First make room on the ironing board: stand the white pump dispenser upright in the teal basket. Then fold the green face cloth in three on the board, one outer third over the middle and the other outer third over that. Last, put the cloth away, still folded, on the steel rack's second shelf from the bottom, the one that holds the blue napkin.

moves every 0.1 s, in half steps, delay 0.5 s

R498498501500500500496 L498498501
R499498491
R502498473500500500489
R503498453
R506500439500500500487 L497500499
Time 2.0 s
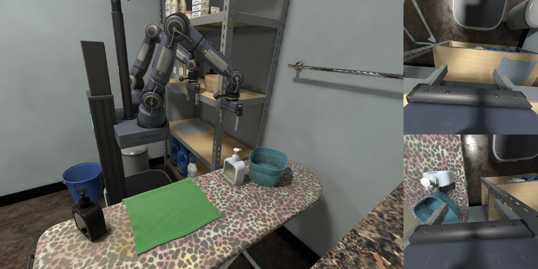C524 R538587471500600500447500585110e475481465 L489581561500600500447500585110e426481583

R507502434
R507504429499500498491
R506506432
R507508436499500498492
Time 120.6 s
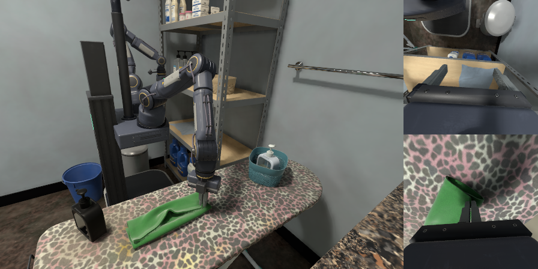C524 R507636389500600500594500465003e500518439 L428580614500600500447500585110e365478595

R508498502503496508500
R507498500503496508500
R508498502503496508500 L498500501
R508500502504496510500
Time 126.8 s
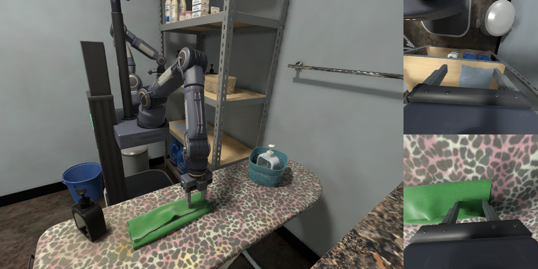C524 R501636391500600500584500554055e492513434 L428580614500600500447500585110e365478595

R499506503
R498506501
R498506501
R498498501
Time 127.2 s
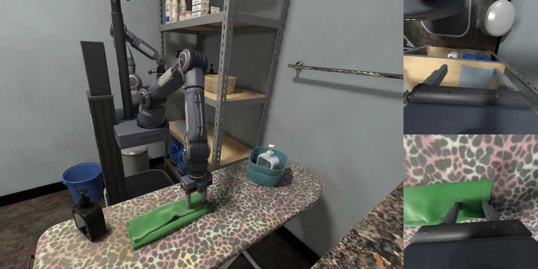C524 R501638391500600500584500554056e492514434 L428580614500600500447500585110e365478595

hold
hold
hold
hold
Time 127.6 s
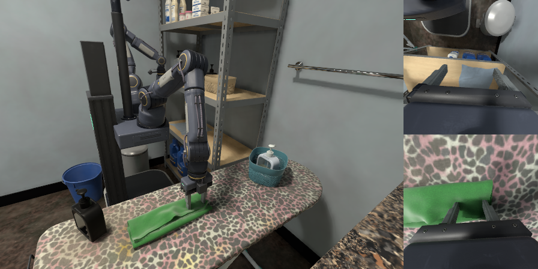C524 R501639391500600499584500554055e493515433 L428580614500600500447500585110e365478595

hold
hold
R501502502
R501504502
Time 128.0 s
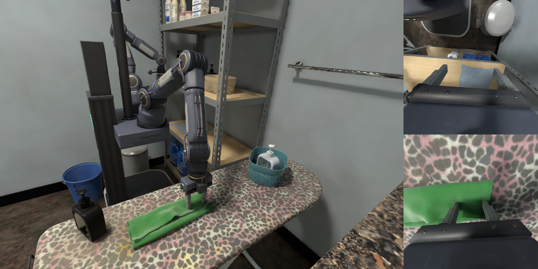C524 R501639391501600499584500554055e492514434 L428580614500600500447500585110e365478595

hold
R498502501502500499494
R498504501
R497504499500500500490
hold
R496504500500500500493
R494504499
R494504499500500500495
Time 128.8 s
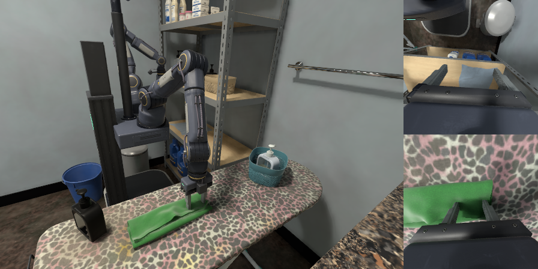C524 R501639391501600500584499554055e492515433 L428580614500600500447500585110e365478595

R494504499
R496504500500500500495
R494504499
R494504499501500502493
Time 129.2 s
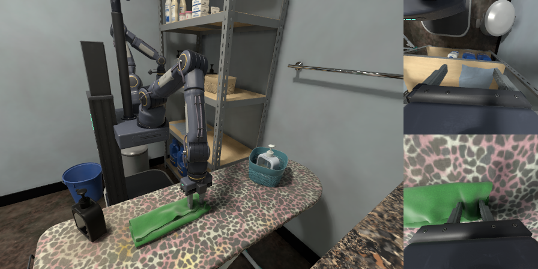C524 R501639391501600500584500554039e492515433 L428580614500600500447500585110e365478595

hold
R496506500500500500494
hold
R494504499500500500493
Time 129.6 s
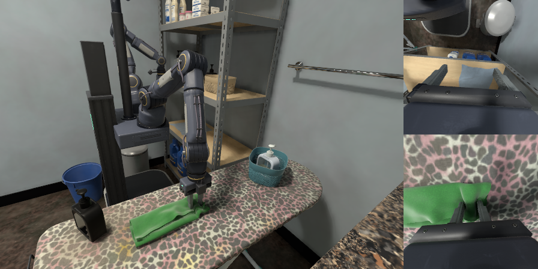C524 R500639390501600500584500554031e492515433 L428580614500600500447500585110e365478595

hold
R496504500500500500492
R494504499
R496506500
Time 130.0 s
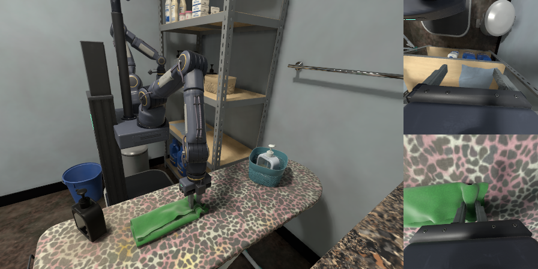C524 R500639390500600500584500554021e492515433 L428580614500600500447500585110e365478595

hold
R496504500501500502493
hold
hold
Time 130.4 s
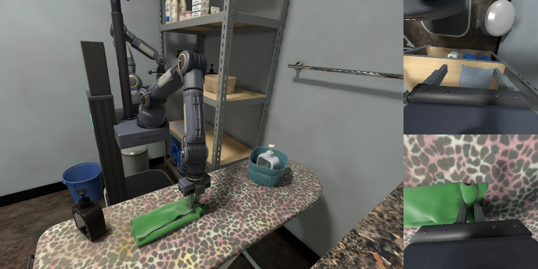C524 R499639390500600499584500554015e492515432 L428580614500600500447500585110e365478595

hold
hold
hold
hold
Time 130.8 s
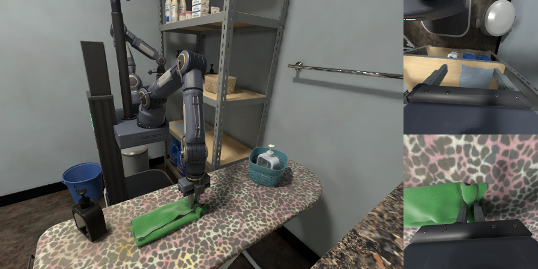C524 R499639389500600500584500554014e492515432 L428580614500600500447500585110e365478595

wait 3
R498494501
R496486500
R496478500
R496468500501502497500
R497458499
R497454499
R500452500
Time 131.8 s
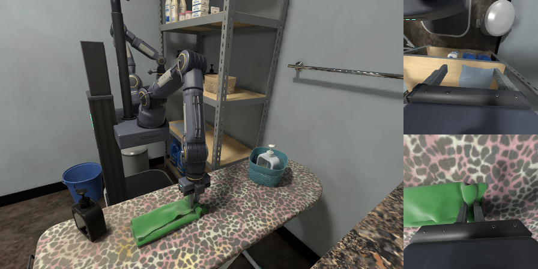C524 R499638389500600500584500554013e491514433 L428580614500600500447500585110e365478595

R501450502
R498452501
R497452502
R496454500
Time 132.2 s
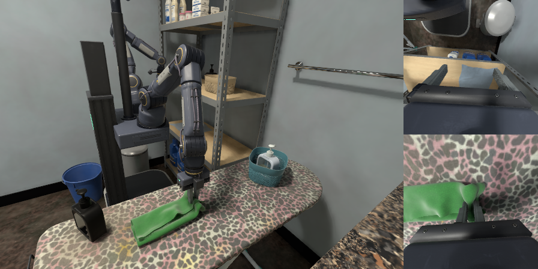C524 R498630389501600500584499554013e489508435 L428580614500600500447500585110e365478595

R494454499
R496456498
R496460498
R499468498
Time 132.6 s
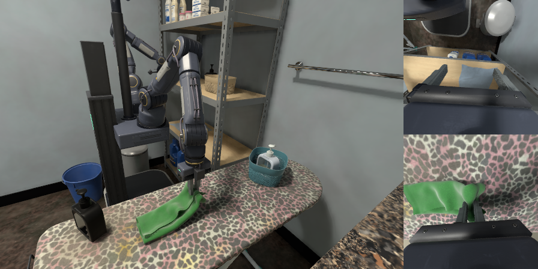C524 R498622389501600500584499554013e487504438 L428580614500600500447500585110e365478595

R497476499
R498486501
hold
hold
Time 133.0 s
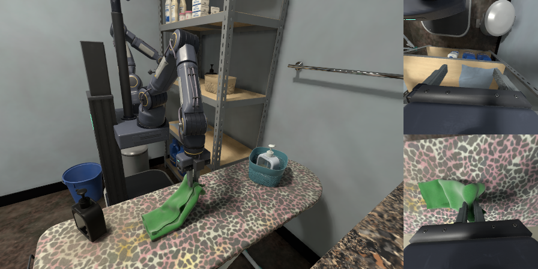C524 R498613389501600500584499554013e484498442 L428580614500600500447500585110e365478595

hold
hold
R500488500
R500476500
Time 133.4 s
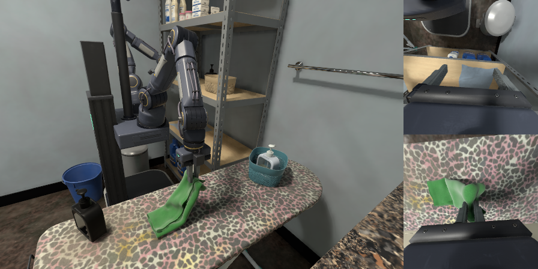C524 R497609389501600500584499554013e482496444 L428580614500600500447500585110e365478595

R499464503
R500458504
R500450504
R501444502
R502444503
R505446504
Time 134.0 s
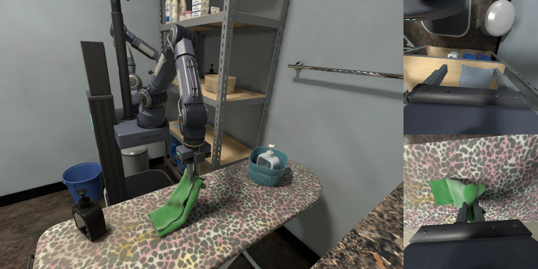C524 R498606389501600500584499554013e482495445 L428580614500600500447500585110e365478595

R508446509
R511446514
R516446521
R519448526
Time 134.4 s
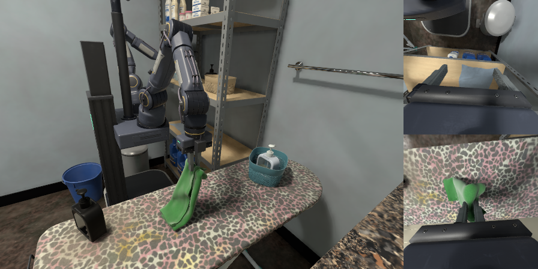C524 R498595389501600500584499554013e478490449 L428580614500600500447500585110e365478595

R519456530
R519464533
R518470536
R516474540501498502500
